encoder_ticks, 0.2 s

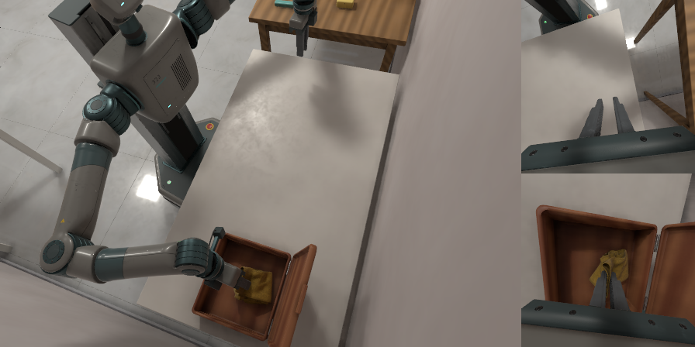R joints 91 65 -85 99 -98 78 -62, 671 -444 67, 35 4 -94, 93 11 35, 8. L joints 110 73 -91 127 108 -98 61, 434 368 135, 1 -7 -100, -9 99 -7, 24. Torso joints 531. Base. Camera 858 -447 1042, -30 31 -90, 85 51 -11
3086,2786,1084,3169,932,2932,1338,8,3303,2877,1015,3494,3276,937,2743,24,531,0,0,2048

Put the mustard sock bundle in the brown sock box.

3084,2823,1052,3222,908,2878,1363,5,3304,2876,1016,3493,3277,936,2743,24,530,0,0,2048
